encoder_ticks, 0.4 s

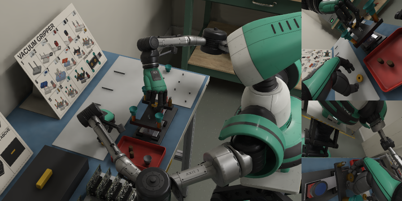R joints 88 33 -64 97 114 -90 -74, 438 -18 108, 11 12 -99, -72 69 0, 23, tips 15 28 124, 24 65 125, 6 68 125, -10 40 65, -22 40 59. L joints 92 50 -78 87 111 -67 -61, 571 146 54, 16 -1 -99, 0 100 -1, 40, tips 15 -20 125, 24 -74 126, 6 -74 125, -10 -40 66, -21 -39 60. Torso joints 189. Base. Camera 28 1088 1169, 27 -70 -66, -93 -37 0
3044,2424,1316,3153,3348,1023,1208,23,15,28,124,24,65,125,6,68,125,-10,40,65,-22,40,59,3098,2613,1163,3042,3306,1289,1355,40,15,-20,125,24,-74,126,6,-74,125,-10,-40,66,-21,-39,60,189,0,0,2048

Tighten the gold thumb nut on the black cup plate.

3065,2566,1275,3398,3091,1271,1822,5,16,40,121,23,59,123,6,61,123,-10,40,62,-21,40,56,3098,2612,1163,3040,3306,1289,1354,40,15,-19,125,23,-74,126,6,-74,125,-10,-40,65,-21,-39,60,189,0,0,2048
